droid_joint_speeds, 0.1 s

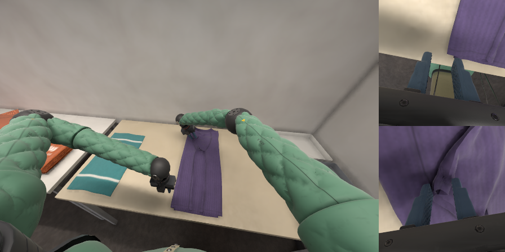R joints 79 -7 -124 46 -92 82 -122, 895 79 41, 0 -48 -88, 0 -88 48, 28. L joints 78 51 -118 141 55 -74 97, 407 173 141, 0 0 -100, -1 -100 0, 29. Torso joints 855. Base. Camera 150 17 822, 75 10 -66, 13 -99 0

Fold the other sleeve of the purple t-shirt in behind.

[0.08, 0.08, 0.07, 0.17, 0.02, -0.07, 0.06, 0.74, 0.00, 0.00, 0.00, 0.00, 0.00, 0.00, 0.00, 0.73, 0.000, 0.000, 0.000, 0.00]
